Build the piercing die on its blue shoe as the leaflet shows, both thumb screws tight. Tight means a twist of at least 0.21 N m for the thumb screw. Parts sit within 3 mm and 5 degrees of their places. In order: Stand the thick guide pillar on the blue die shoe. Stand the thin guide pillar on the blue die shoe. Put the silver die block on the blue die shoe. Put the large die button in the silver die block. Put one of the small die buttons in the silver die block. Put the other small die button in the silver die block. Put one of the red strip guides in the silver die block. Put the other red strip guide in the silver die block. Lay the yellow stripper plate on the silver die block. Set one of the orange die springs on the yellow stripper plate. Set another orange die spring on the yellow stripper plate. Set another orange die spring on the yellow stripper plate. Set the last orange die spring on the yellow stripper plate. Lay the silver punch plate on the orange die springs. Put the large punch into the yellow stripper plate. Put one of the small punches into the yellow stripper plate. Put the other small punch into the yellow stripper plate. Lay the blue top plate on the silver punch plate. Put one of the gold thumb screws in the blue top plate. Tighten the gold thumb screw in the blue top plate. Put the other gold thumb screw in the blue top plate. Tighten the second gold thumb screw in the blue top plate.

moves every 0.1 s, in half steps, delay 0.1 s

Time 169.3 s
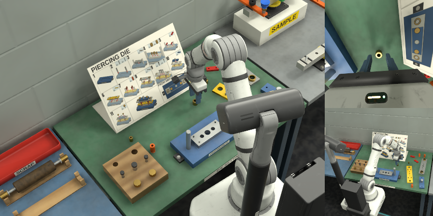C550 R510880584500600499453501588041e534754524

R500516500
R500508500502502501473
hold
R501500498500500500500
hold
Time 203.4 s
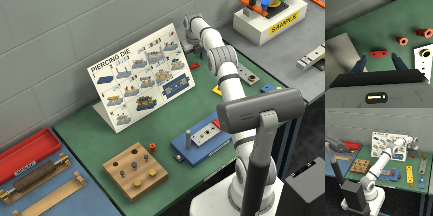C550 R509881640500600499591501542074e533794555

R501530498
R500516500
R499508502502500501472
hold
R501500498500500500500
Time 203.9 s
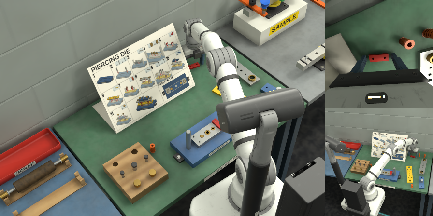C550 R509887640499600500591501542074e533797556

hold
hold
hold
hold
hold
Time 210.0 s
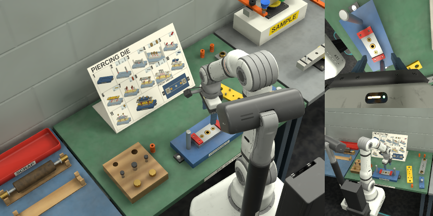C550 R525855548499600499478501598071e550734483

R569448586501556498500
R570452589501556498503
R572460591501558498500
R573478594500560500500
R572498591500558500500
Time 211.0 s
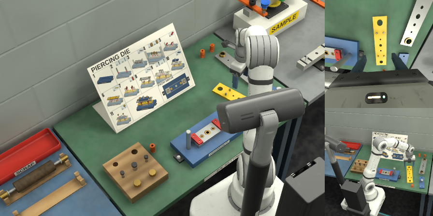C550 R556858587500600499561501580074e556743511

R503552505
R502532501
R501518498
R500512500
R500512500
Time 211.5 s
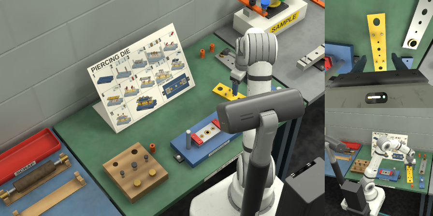C550 R556868588499600499562501578074e557748518

hold
hold
hold
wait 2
R500514500
R500532500
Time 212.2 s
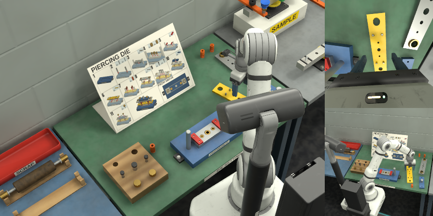C550 R556870588499600499562501578074e557748519

R500554500
R500566500
R500560500
R500544500
R501526498
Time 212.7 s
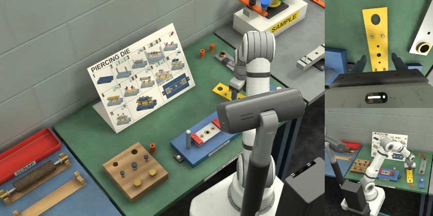C550 R556884588499600499562501578074e557755528

R501514498500500500474
hold
hold
hold
hold
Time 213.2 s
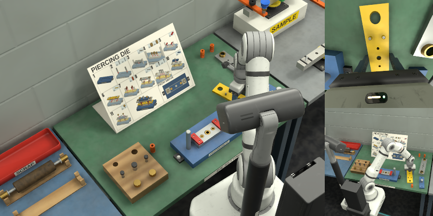C550 R556887588499600499562501578058e557756529

hold
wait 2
R500484500
R500464500
R498432499501504498500
R497402495502506499500
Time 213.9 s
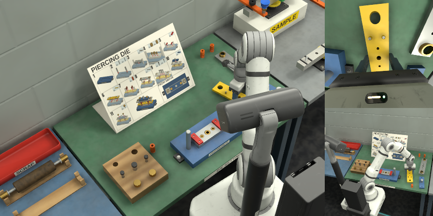C550 R556883588499600499562501578058e557755528

R491384487502512501500
R484380475500522500500
R472386461500540500500
R461396447500554500500
R453416432500566500500
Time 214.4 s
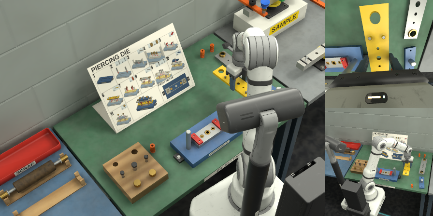C550 R552855582500600499579501561058e555743509

R447440424502572501500
R444464421502576501500
R443480421499578502500
R444492421499578502500
R444496421499578502500
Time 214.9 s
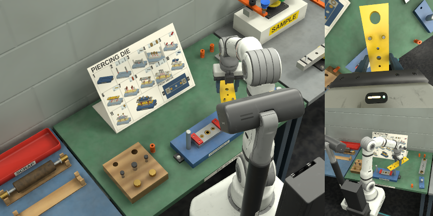C550 R538845562500600499600500497058e553735487

R442498419500576500500
R443502421500574500500
R450504429499568502500
R459506440499558502500
R471506456499542502500
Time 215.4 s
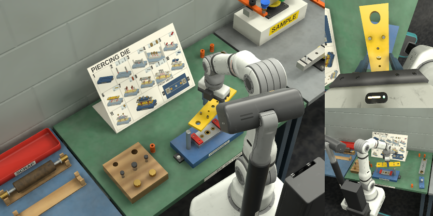C550 R523847541500600500573499432058e553733472

R479508471499528502500
R487504486499516502500
R495502495
hold
hold
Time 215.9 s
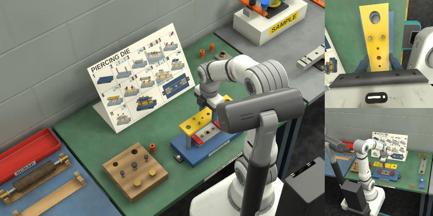C550 R520849537500600499563500422058e553733471

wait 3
R501504498
R501516498
R501520498
R500520500
R501532498
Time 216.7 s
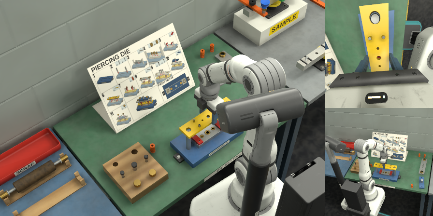C550 R520854537500600499563500422058e551733475

R501548498
R500558500
R500558500
R501546498
R501528498
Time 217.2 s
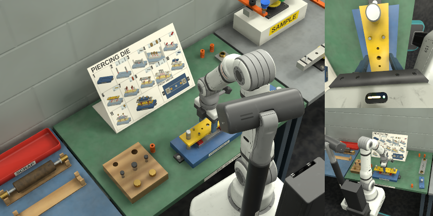C550 R520867537500600499563500422058e546735485

R501512498
R501504498
hold
hold
R502494501
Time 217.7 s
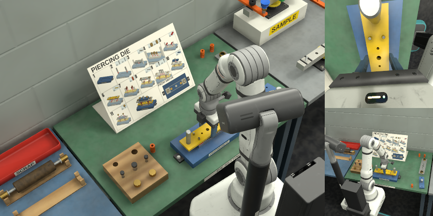C550 R520873536500600499563500422058e544736490

hold
R500500500500500500513
hold
hold
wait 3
R500484500
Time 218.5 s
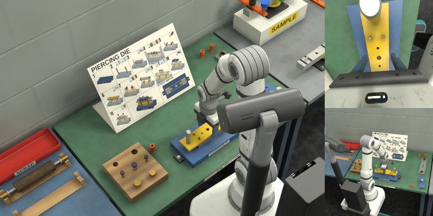C550 R520873536500600499563500422071e544737490

R502466507500500500497
R505454533502496499500
R507452564502492499500
R507462598505486497500
R510474617507484496494
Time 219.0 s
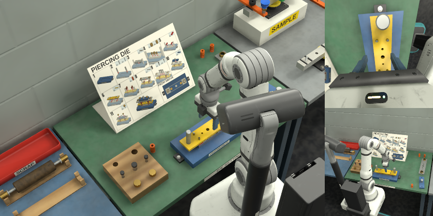C550 R521864543500600501565501424068e546735487

R512484626507484496500
R512490626507484496497
R511496628507484496500
R511500628509484496496
R511502628509482496500
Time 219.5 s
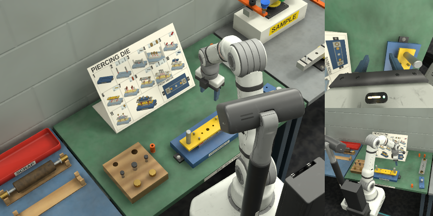C550 R524860575502600506575502434059e544741504

R511504628507482496497
R511506628507484496500
R511506628510484495496
R511506628510484495500
R511506628508484494497
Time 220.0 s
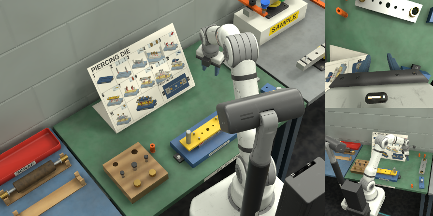C550 R527861609504599513585504447048e543753525

R511510628508484494500
R511510628508484494497
R509510627508484494500
R510512626507484496497
R509514615507484496500
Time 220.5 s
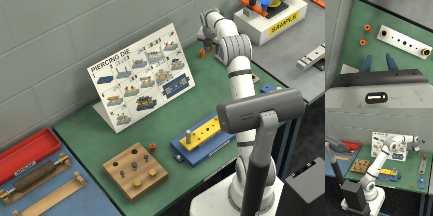C550 R530863643507598520592502460042e542774545

R507514598507488496500
R505512570507492496500
R501512546505494497500
R501508525
R501508513
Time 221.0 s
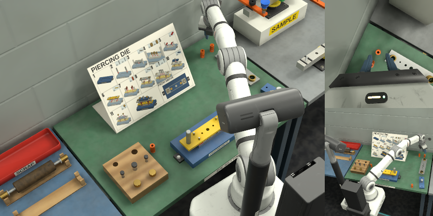C550 R531866665508597525595500469039e542800559

hold
hold
hold
hold
hold
R500512500
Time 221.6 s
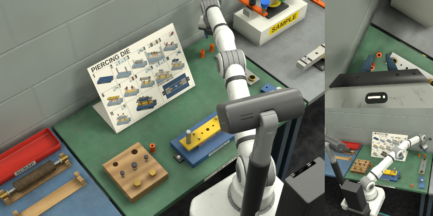C550 R531867667508596526595500470039e542804560

R498528499
R498550499
R500558500
R500550500
R500536500
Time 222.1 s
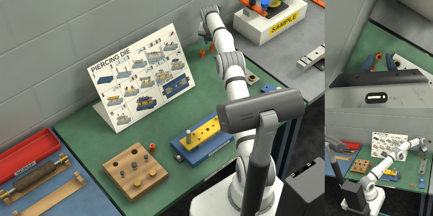C550 R531878667508596525595500470039e542806561

R500520500
R500510500500498500472
hold
hold
R500500500
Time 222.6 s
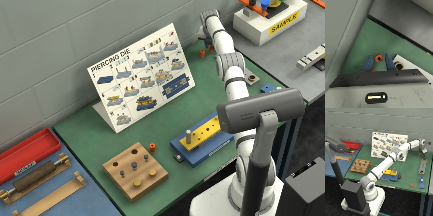C550 R531882667507596525596500471025e542808562

hold
hold
hold
R501500498500500500492
hold
hold
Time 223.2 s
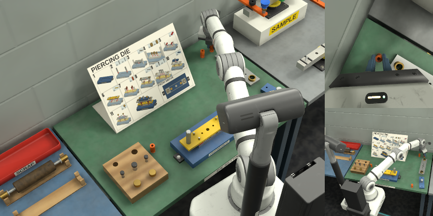C550 R531882667507596526596500471018e542808562

hold
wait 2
R500486500
R501474496
R500464477
R499464452
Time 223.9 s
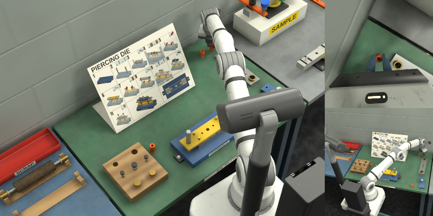C550 R531879666507596525596500471018e542807561

R498460420
R498460398
R498462383
R497466379
R497470379
